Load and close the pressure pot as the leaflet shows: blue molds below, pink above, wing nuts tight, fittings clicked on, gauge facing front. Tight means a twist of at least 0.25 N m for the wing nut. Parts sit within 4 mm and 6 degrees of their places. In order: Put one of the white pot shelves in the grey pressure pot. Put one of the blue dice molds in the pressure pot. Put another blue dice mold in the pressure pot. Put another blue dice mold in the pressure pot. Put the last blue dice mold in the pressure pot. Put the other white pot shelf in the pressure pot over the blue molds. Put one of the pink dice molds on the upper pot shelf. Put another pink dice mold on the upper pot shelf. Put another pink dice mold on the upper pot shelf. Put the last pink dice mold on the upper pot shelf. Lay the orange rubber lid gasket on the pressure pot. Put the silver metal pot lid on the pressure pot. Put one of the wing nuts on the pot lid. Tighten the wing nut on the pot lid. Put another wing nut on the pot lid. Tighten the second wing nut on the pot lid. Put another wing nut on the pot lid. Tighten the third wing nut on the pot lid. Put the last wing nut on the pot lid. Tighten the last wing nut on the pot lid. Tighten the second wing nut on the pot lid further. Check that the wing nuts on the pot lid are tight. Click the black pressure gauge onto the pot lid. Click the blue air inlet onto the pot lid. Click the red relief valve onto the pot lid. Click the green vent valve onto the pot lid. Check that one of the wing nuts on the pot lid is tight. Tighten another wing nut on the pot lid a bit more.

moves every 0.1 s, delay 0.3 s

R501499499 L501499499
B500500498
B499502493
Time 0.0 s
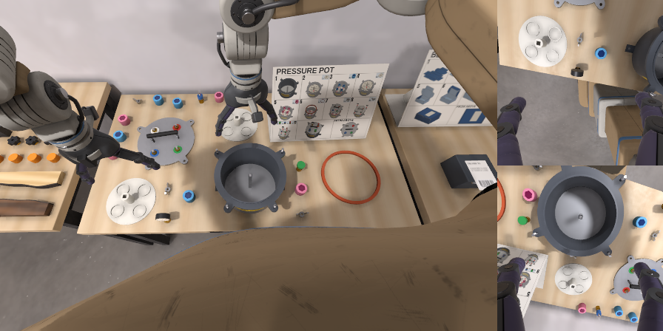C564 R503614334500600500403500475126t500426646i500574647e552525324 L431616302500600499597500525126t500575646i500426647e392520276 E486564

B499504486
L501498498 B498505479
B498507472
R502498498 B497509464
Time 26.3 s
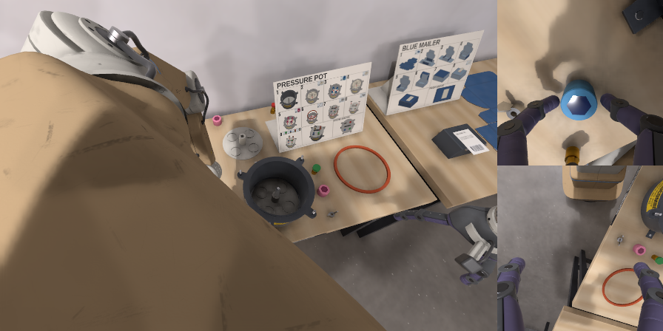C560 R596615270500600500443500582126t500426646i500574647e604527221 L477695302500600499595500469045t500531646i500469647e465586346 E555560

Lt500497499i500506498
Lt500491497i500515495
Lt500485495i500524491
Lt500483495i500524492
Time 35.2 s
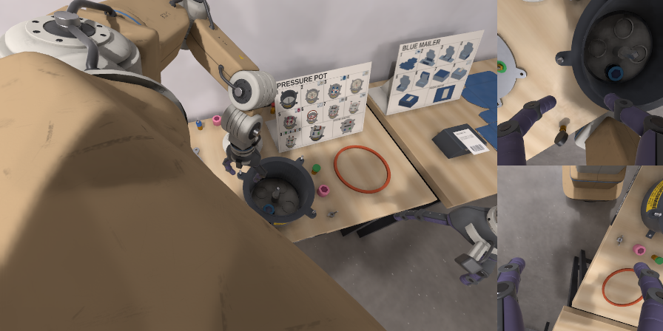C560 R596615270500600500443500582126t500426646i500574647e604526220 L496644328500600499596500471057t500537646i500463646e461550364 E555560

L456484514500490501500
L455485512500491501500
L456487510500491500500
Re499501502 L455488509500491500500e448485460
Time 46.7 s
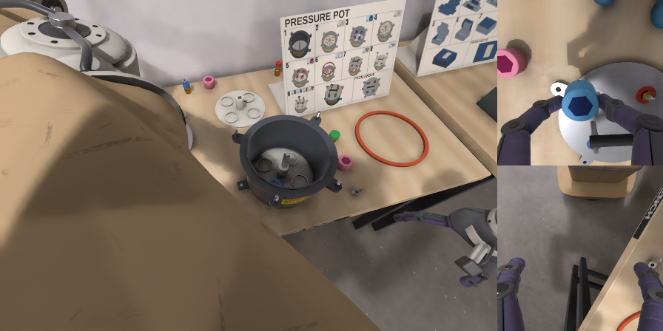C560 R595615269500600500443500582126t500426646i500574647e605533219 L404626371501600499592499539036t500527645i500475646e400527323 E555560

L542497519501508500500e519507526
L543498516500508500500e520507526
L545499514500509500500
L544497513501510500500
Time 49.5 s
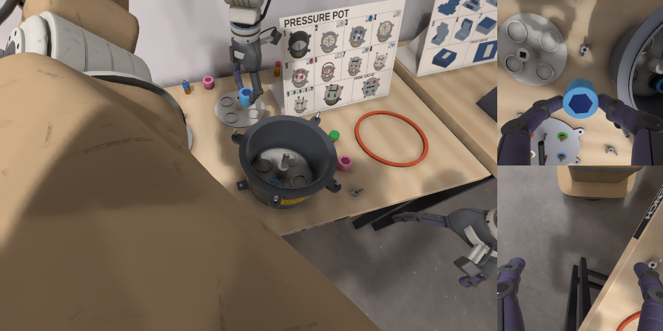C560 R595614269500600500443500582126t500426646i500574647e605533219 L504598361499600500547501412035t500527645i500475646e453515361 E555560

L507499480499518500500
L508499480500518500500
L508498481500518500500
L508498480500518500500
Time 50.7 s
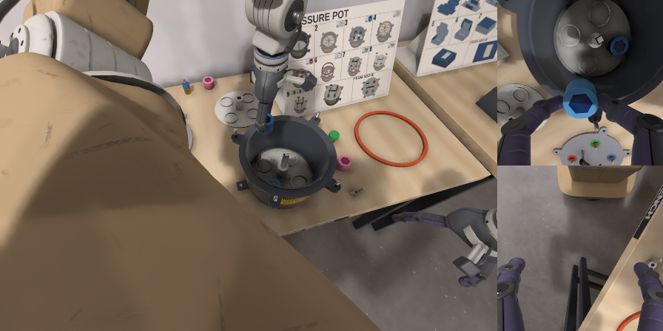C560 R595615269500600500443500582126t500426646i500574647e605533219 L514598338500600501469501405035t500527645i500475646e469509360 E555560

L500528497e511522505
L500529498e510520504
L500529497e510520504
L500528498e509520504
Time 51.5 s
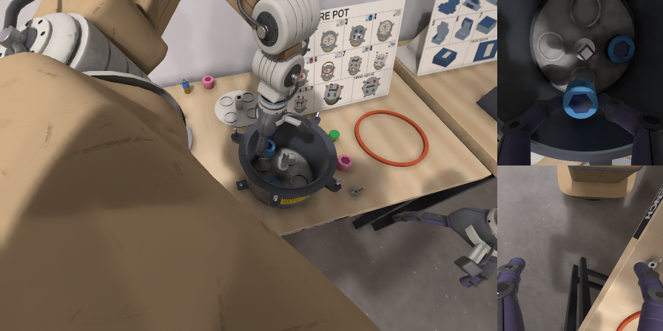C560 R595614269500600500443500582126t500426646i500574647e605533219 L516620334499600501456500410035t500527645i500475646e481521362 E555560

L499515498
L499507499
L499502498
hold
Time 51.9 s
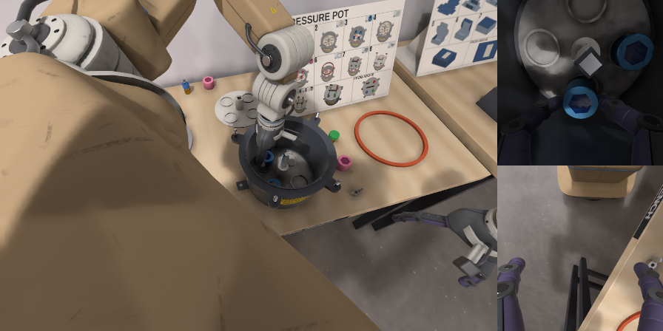C560 R595615269500600500443500582126t500426646i500574647e604533219 L516632334499600501456501410035t500527645i500475646e485530362 E555560

hold
L500498499
L499500499
L497501499
L497503498
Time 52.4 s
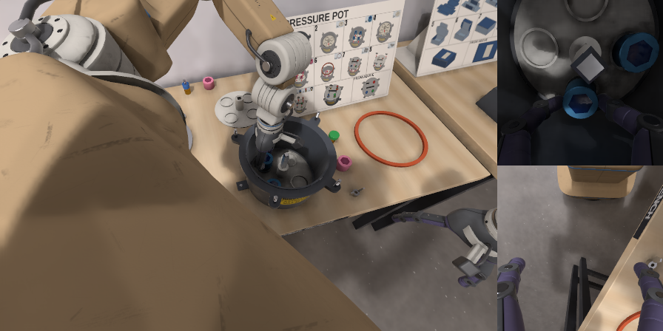C560 R595615269500600500443500582126t500426646i500574647e605533220 L516633333499600501456501410035t500527645i500475646e485531362 E555560

L498504498
L499504499
L500503499
L500502499
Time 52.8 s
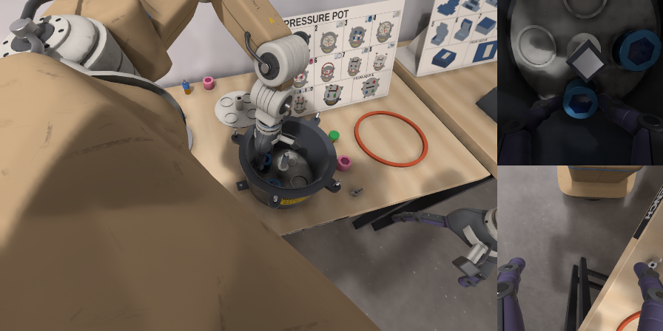C560 R595615269500600500443500582126t500426646i500574647e605533220 L515634333499600501456501410035t500527645i500475646e485532362 E555560

hold
hold
hold
L499501498
hold
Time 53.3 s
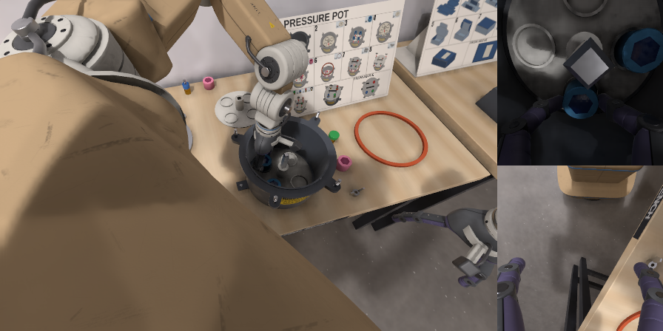C560 R595615269500600500443500582126t500426646i500574647e605533220 L515636334499600501456501410035t500527645i500475646e485533362 E555560

hold
L499498499
L499496499
L499494498
L499493498
L500495499500500500500
L500497499
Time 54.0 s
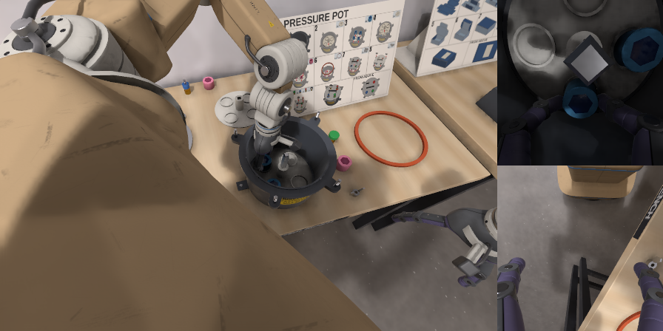C560 R594615269500600500443500582126t500426646i500574647e604533219 L515635333499600501456501410035t500527645i500475646e485533362 E555560

hold
hold
L499501499
L499503498
L499503498
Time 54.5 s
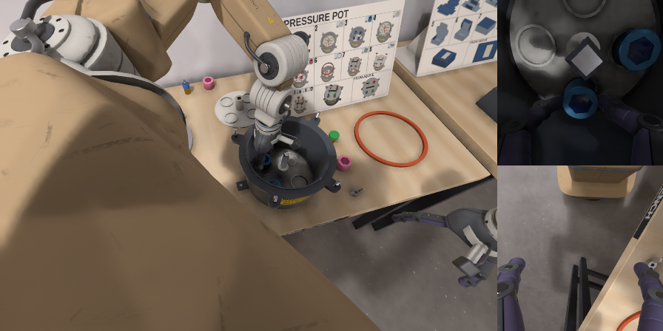C560 R595615269500600500443500582126t500426646i500574647e605533219 L515634333499600501456500410035t500527645i500475646e484532362 E555560

L500503498
hold
hold
L499500499t500488497i500518495
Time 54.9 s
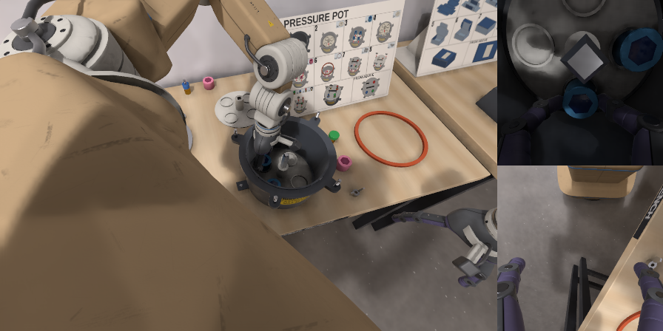C560 R595615269500600500443500582126t500426646i500574647e605533220 L515636333499600501456501410035t500527645i500475646e485533362 E555560

Lt500496499i500506499
Lt500501500i500499500
Lt500503500i500497500
Lt500504500i500496500
hold
Li500497500
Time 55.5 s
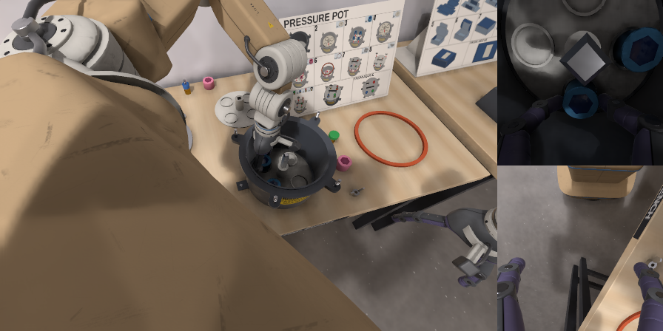C560 R595615269500600500443500582126t500426646i500574647e604533220 L515636333499600501456501410040t500529645i500473646e485534363 E555560

Li500497500
hold
Lt500501500
hold
Lt500501501
hold
L500498498
L500493498
L500486499
L500478500
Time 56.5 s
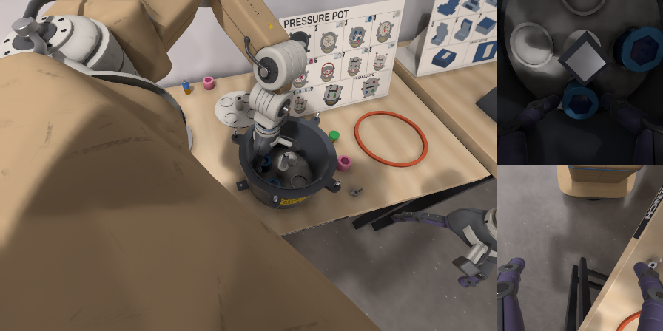C560 R595615269500600500443500582126t500426646i500574647e605533220 L515636333499600501456500410048t500533646i500468646e485534362 E555560

L501471500
L501465499
L501461498e493472497
L500459499e491471496
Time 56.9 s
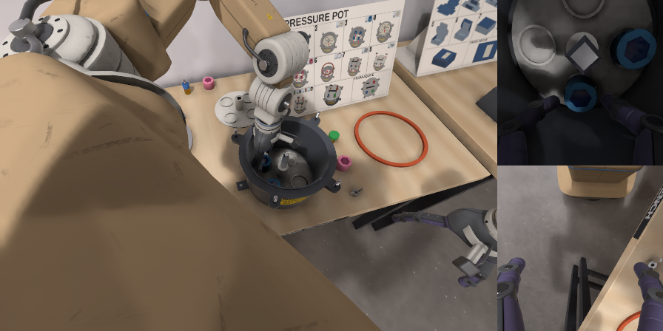C560 R595615269500600500443500582126t500426646i500574647e604533219 L515631333500600501456501410048t500533646i500468646e483530363 E555560

L499459500e489473496
L499463499
L500469498
L500476498
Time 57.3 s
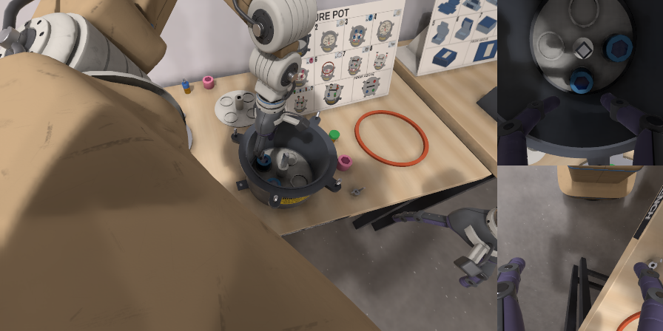C560 R595615269500600500443500582126t500426646i500574647e604533219 L515613334500600501456501410048t500533646i500468646e477516361 E555560

L500483498
L499491498
hold
hold
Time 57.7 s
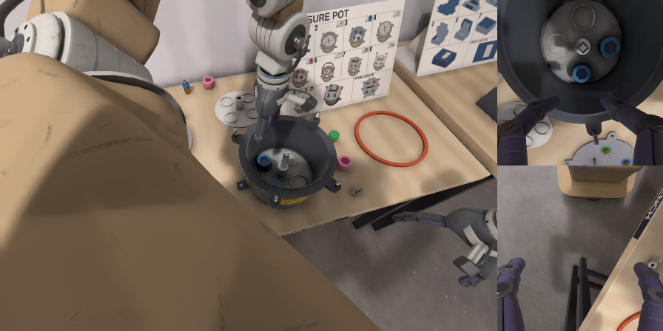C560 R595615269500600500443500582126t500426646i500574647e605533220 L515601334500600501456501410048t500533646i500468646e474510360 E555560

L500499499
Lt500505500i500495501
L499498501500498500500
L497498504500495500500i500496500
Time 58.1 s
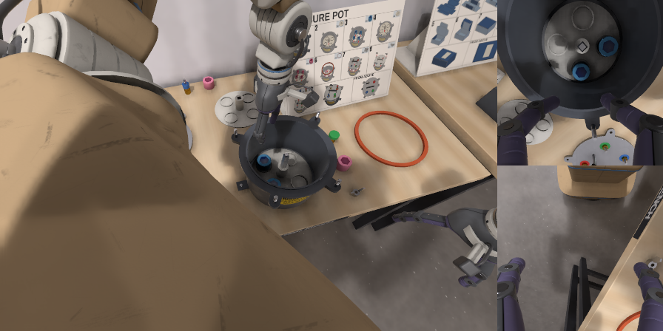C560 R595615269500600500443500582126t500426646i500574647e605533220 L515600334500600501456501410048t500533646i500468646e474510360 E555560

L496499508500492500500
L494499511500489500500
L492498515500486500500
L491498517500484500500
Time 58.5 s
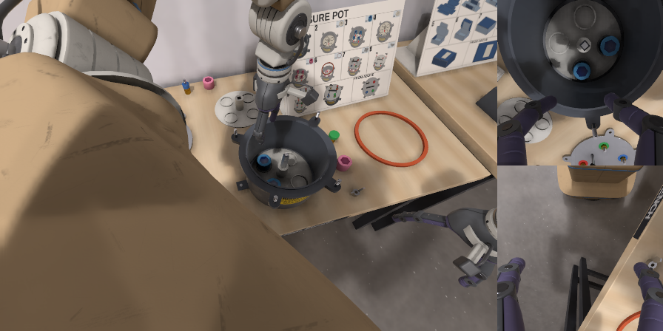C560 R595615269500600500443500582126t500426646i500574647e605533220 L515600335499600500461500408057t500537646i500464647e472511360 E555560

L491498519501483500500
L491497520501482500500
L491497520500481500500
L490498520500482500500e487503500
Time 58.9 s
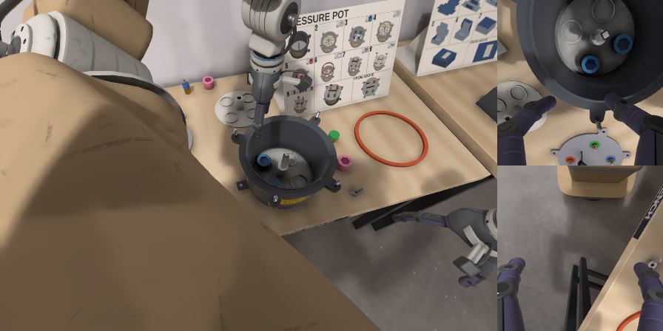C560 R595615269500600500443500582126t500426646i500574647e605533219 L511600342499600500481500402058t500538646i500463647e464513362 E555560

L490499519501482500500e489502499
L491498519501482500500
L490498519501482501500
L489497519501482500500
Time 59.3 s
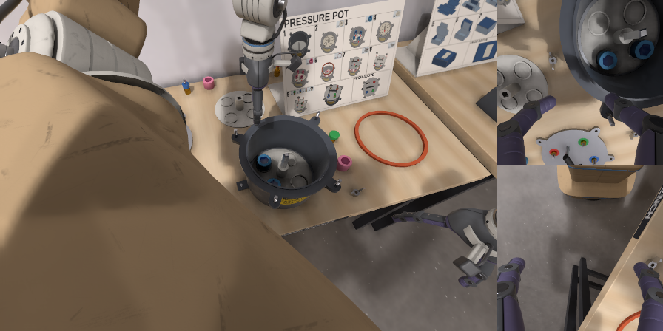C560 R595615269500600500443500582126t500426646i500574647e605533219 L508600351499600499506499400058t500538646i500463646e459515362 E555560

L488500519501481500500
L488503517500481500500
L486506516500481501500
L485507515501482500500
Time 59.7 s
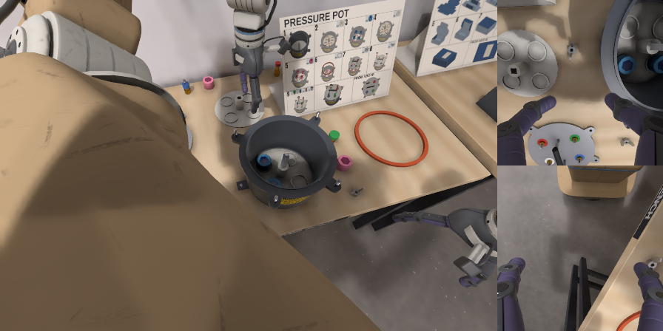C560 R595615269500600500443500582126t500426646i500574647e605533219 L503599361500600499536500407058t500538646i500463646e451518362 E555560

L483509513501482500500
L482510512501482500500
L482511513501482500500
L482511513501482500500
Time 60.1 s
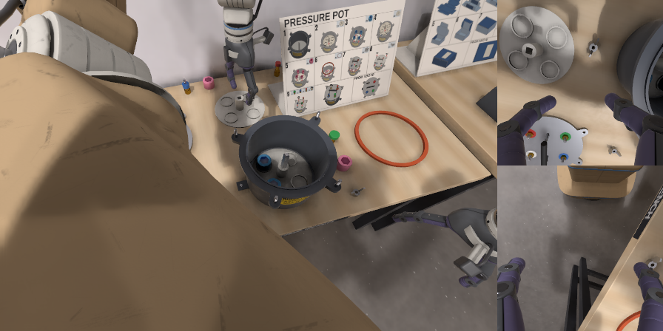C560 R595615269500600500443500582126t500426646i500574647e605533219 L497603368500600499560499420058t500538646i500463646e446523361 E555560

L482511513500482501500
L482510513501482501500
L483510513501481500500
L483511512501481500500
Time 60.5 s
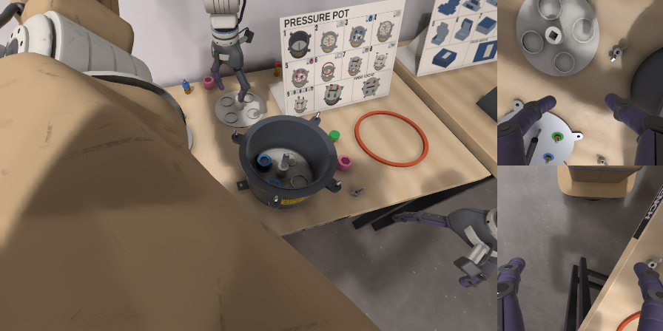C560 R595615269500600500443500582126t500426646i500574647e605533219 L489608374500600499580499440058t500538646i500463646e440528360 E555560

L482512511501482500500
L481512512501482500500
L481511513500482500500
L482511513500482500500
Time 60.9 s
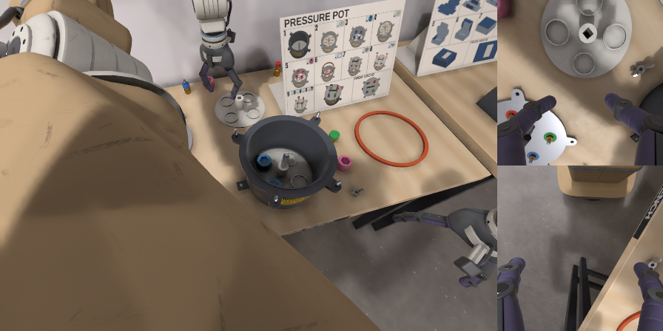C560 R595615269500600500443500582126t500426646i500574647e605533219 L482614381500600499594500465058t500538646i500463646e436532359 E555560

L482511512501481500500
L482509512501482500500
L481508510501481500500
L482505508501482500500
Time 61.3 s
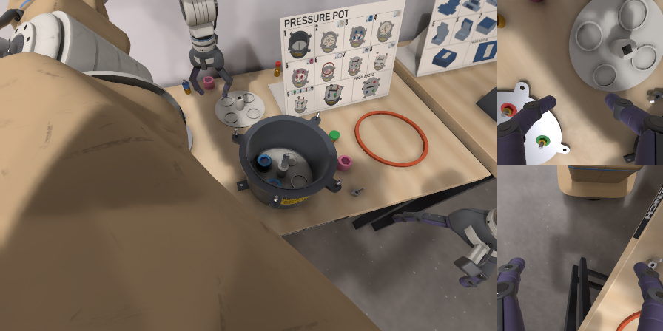C560 R595615269500600500443500582126t500426646i500574647e605533219 L474620387500600499600500491058t500538646i500463646e433535358 E555560

L481503505501482501500
L480501504501482501500
L479500503500481500500
L480499502500482500500
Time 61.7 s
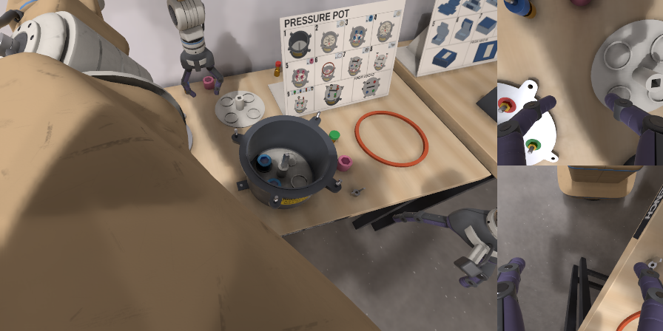C560 R595615269500600500443500582126t500426646i500574647e605533219 L466623391500600499598500519058t500538646i500463646e430537356 E555560

L480499503501482500500
L479499503501482500500
L478499502500482500500
L478499502500482501500e496498498
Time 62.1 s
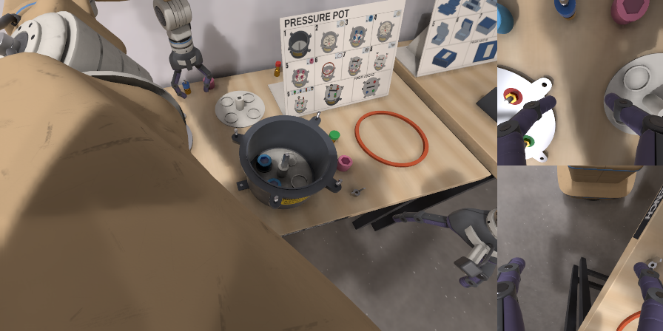C560 R595615269500600500443500582126t500426646i500574647e605533219 L459624393500600499590500543058t500538646i500463646e427538354 E555560

L479499502500482501500e496496498
L479499502500482500500e496497498
L479499501500482500500e496498497
L479498502501481501500e497498498
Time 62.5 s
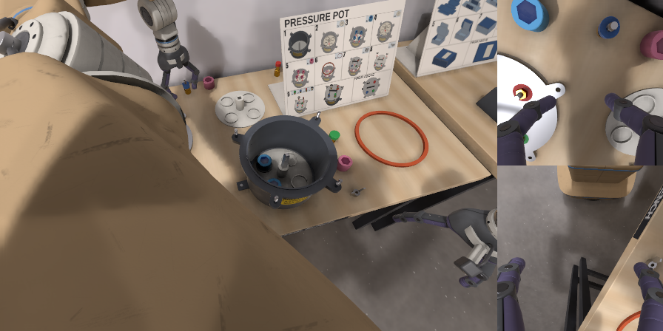C560 R595615269500600500443500582126t500426646i500574647e605533219 L449625395501600499575500566058t500538646i500463646e424540352 E555560

L479498502501481501500e497498499
L480499502500482500500e499497500
L481499503500482500500e502497501
L483499504501482501500
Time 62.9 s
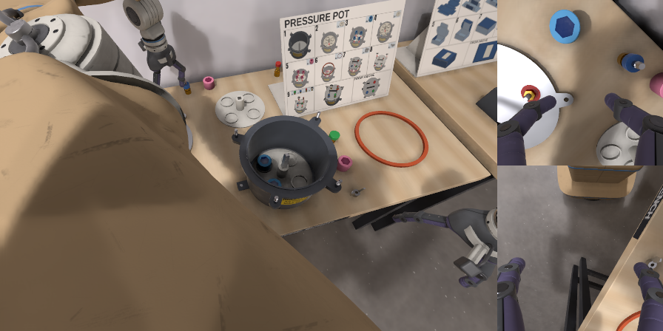C560 R595615269500600500443500582126t500426646i500574647e605533219 L440625397501600500554500584058t500538646i500463646e421539350 E555560

L484499505501482501500
L485499505500482500500
L487500506500481500500
L488500506500482500500
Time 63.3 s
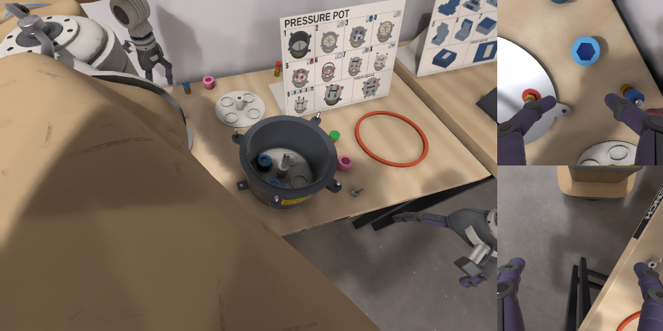C560 R595615269500600500443500582126t500426646i500574647e605533219 L431625399500600500526500597058t500538646i500463646e421538350 E555560

L488499505501482500500
L489499505501483501500
L491499504500486501500
L493499503500489500500
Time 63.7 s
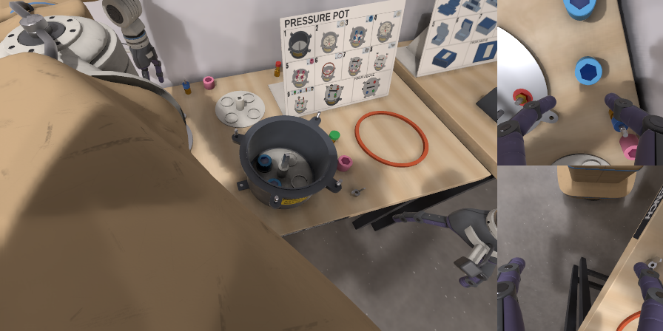C560 R595615269500600500443500582126t500426646i500574647e605533219 L426626402501600500502500600058t500538646i500463646e423538352 E555560

L495499502501492500500
L496498500501494500500
hold
hold
